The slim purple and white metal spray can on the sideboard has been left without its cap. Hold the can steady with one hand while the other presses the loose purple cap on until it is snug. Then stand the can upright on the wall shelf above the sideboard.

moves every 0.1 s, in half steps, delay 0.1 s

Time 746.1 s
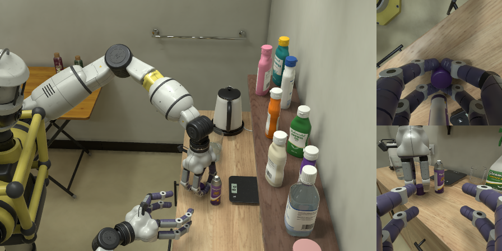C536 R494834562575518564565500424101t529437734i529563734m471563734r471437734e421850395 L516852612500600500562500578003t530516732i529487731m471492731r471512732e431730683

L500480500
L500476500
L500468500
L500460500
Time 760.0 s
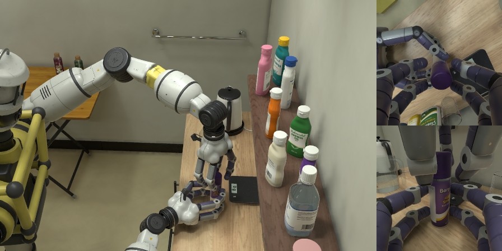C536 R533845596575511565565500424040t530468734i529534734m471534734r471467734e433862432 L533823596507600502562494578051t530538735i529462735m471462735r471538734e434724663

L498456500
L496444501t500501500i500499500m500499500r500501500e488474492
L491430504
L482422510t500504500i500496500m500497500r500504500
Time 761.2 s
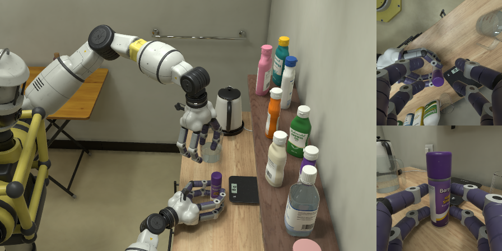C536 R533845596575511565565500424040t530468734i529534734m471534734r471467734e433861432 L512792615507600502564494577072t530549735i529451735m471451735r471548735e413704686

L435480572499502506500r500504500
L437482570499502506500t500505500i500495500m500495500r500505500
L438480568499502506500i500496500r500504500
L442482565501504506500t500505500i500494500m500495500r500505500
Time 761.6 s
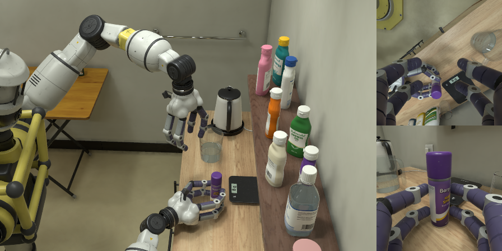C536 R533845596575511565565500424040t530468734i529534734m471534734r471467734e433861432 L500788628507600501565495576080t530553735i529447735m471447735r471553735e401702702

L443482563m500496500r500504500e451496551
L441484563501502506500
L441482563499502506500r500502500
L444484564499502506500
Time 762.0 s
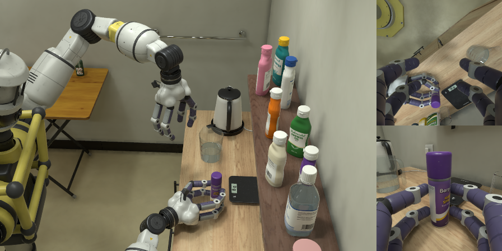C536 R533845596575511565565500424040t530468734i529534734m471534734r471467734e433861432 L488784641506600501567496575089t530557735i529443735m471443735r471557735e389702715

L444484566e451506549
L444484564501502506500
L446486564501502506500
L446488566501502506500
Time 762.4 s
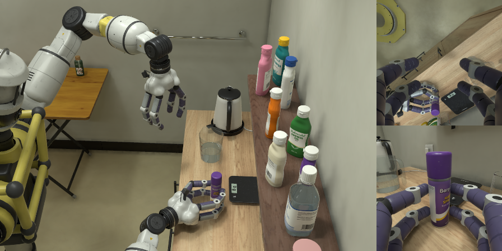C536 R533845596575511565565500424040t530468734i529534734m471534734r471467734e432861432 L476780654505600500568497573089t530557735i529443735m471443735r471558734e377705727

L445488568501502506500e448516543
L443486571501502506500
L446486568501502506500
L449488570501502506500
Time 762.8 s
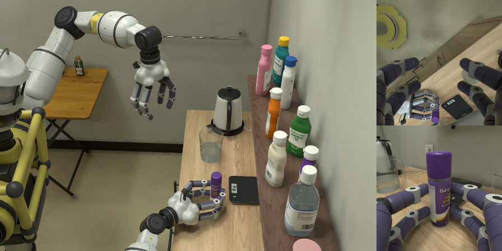C536 R533845596575511565565500424040t530468734i529534734m471534734r471467734e433861432 L464777669503600499569498572089t530557735i529443735m471443735r471558734e365710738

L453492561e457520531
L461494549
L471496537503502505500e484524522
L479500527e500532520
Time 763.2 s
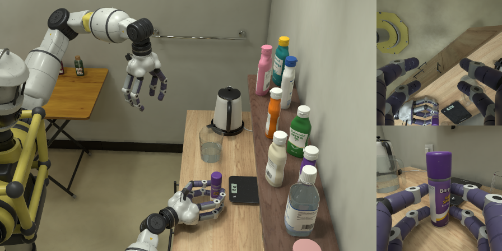C536 R533845596575511565565500424040t530468734i529534734m471534734r471467734e433861432 L454775681502600499570499571089t530557735i529443735m471443735r471558734e356716745

L491504516
L497502505
hold
hold
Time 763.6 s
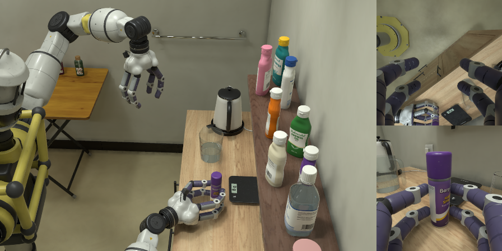C536 R533845596575511565565500424040t530468734i529534734m471534734r471467734e432862432 L453775683501600499570500571089t530557735i529443735m471443735r471558734e357718747

R500490500
R500478500 L500500500500500500500
R500464500
R500456500e520474498
